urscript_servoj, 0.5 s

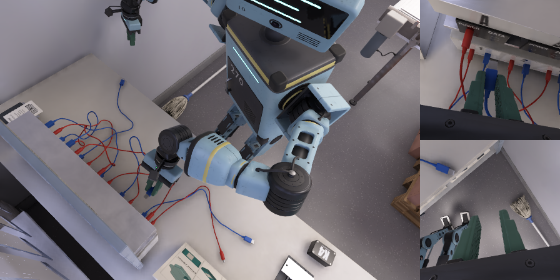R joints 129 87 -116 112 -92 83 -155, 382 -481 156, 9 0 -100, 0 -100 0, 27. L joints 125 37 -114 105 -107 77 -83, 552 224 202, 44 22 -87, 45 -89 1, 15. Torso joints 488. Base. Camera 622 493 1008, -34 -38 -86, -88 45 15
servoj([2.2480, 1.5252, -2.0303, 1.9634, -1.6091, 1.4480, -2.7028]) # right
rq_move(193) # right
servoj([2.1764, 0.6438, -1.9900, 1.8292, -1.8746, 1.3368, -1.4463]) # left
rq_move(221) # left
set_torso([0.488])
set_base([0.000, 0.000, 0.0000])

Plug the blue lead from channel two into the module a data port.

servoj([2.2480, 1.5243, -2.0304, 1.9625, -1.6092, 1.4482, -2.7030]) # right
servoj([2.1154, 0.6452, -2.0096, 1.7591, -1.9238, 1.2546, -1.5237]) # left
rq_move(255) # left
